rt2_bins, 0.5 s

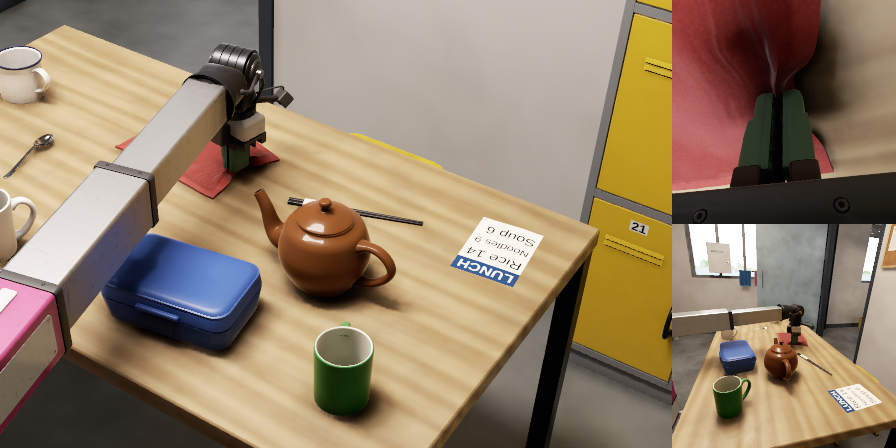R -281 979 24, -1 0 -100, 99 -14 -1, 4. Camera 706 -290 1115, -42 68 -61, 84 55 4

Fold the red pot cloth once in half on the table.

0 83 134 171 122 91 129 238
